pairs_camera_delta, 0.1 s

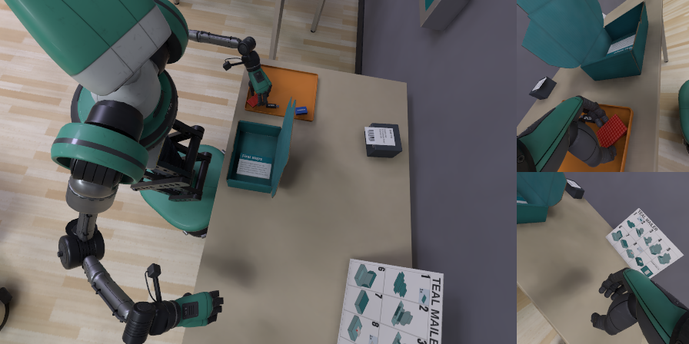R -156 358 743, -4 33 94, 99 -8 7, 38, tips 15 20 125, 21 73 125, 4 73 125, -12 74 122, -28 76 109. L -5 -315 1123, -4 34 94, -56 -79 26, 41, tips 15 -12 124, 23 -69 125, 6 -68 125, -10 -40 67, -22 -39 60. Base. Camera 1756, 5 -33 -94

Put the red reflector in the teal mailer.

R: position x=+0 y=+0 z=+0 grip=+1 thumb thumb_x=+0 thumb_y=+1 thumb_z=+0 index index_x=+0 index_y=+1 index_z=+1 middle middle_x=+0 middle_y=+0 middle_z=+0 little little_x=+0 little_y=+0 little_z=+0 | L: position x=+0 y=+1 z=+2 rotation rx=-0.4 ry=+0.1 rz=-0.1 grip=-5 thumb thumb_x=+0 thumb_y=-2 thumb_z=+0 index index_x=+1 index_y=+2 index_z=+0 middle middle_x=+0 middle_y=+5 middle_z=+0 ring ring_x=+0 ring_y=+0 ring_z=+0 little little_x=+0 little_y=+0 little_z=+0 | base forward=+0 left=+0 turn_left=+0.0
